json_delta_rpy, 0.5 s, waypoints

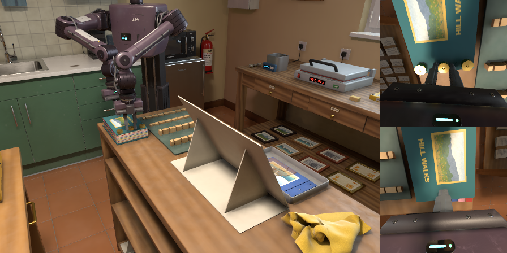R 467 84 68, 11 13 -99, 77 -64 0, 0. L 582 222 67, 0 0 -100, -64 77 0, 24. Base. Camera 1549 837 603, -85 -30 -43, -33 94 0

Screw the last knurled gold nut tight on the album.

{"right": {"position": {"x": 0.1, "y": -0.3, "z": 0.9}}, "left": {"position": {"x": -1.3, "y": -0.8, "z": -0.1}, "rotation": {"roll": 0.0, "pitch": 0.0, "yaw": -67.6}, "grip": 0.19}, "base": {"forward": 0.1, "left": -0.2, "turn_left": 0.0}}
